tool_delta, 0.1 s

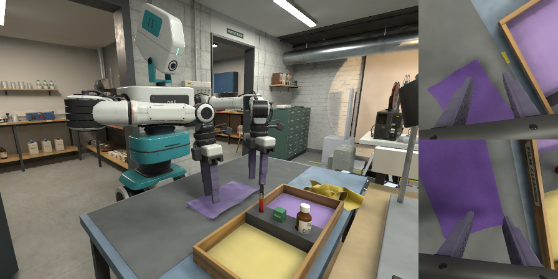R 5 302 590, 10 99 -6, 39 -9 -92, 52. L 176 299 709, 0 100 0, 39 0 -92, 52. Base. Camera 364, 0 20 98, 100 1 0

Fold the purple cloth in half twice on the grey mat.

R500481497495503516500 L491501498500500516500 B500500500
